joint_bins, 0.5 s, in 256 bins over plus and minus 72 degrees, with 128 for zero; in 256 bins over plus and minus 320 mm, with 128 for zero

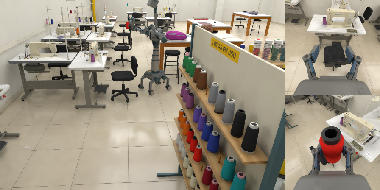R joints 108 71 -56 121 88 -71 32, 481 -263 521, 82 39 -43, 43 -90 0, 48. L joints 88 60 -40 131 75 -76 41, 478 172 462, 78 -45 -44, -49 -87 0, 78. Torso joints 301. Base. Camera 2581 3420 1119, -50 -75 -43, -83 55 1

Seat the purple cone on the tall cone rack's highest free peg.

128 128 128 128 128 128 128 103 128 128 128 128 128 128 128 207 128 131 163 115
